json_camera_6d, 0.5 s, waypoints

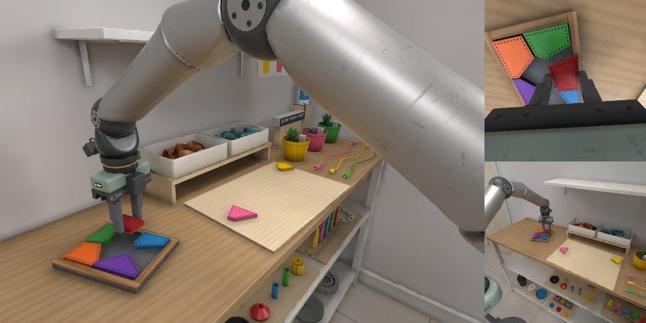R -242 124 605, -3 93 36, 41 -32 86, 42. Base. Camera 401, 3 -93 -36
{"arm": {"position": [-0.242, 0.124, 0.605], "rotation": [-0.914, -0.175, 0.367, 0.405, -0.321, 0.856], "gripper": 0.042}, "base": [0.000, 0.000, 0.000]}

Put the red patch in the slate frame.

{"arm": {"position": [-0.247, 0.139, 0.609], "rotation": [-0.952, -0.144, 0.270, 0.303, -0.334, 0.893], "gripper": 0.040}, "base": [0.000, 0.000, 0.000]}
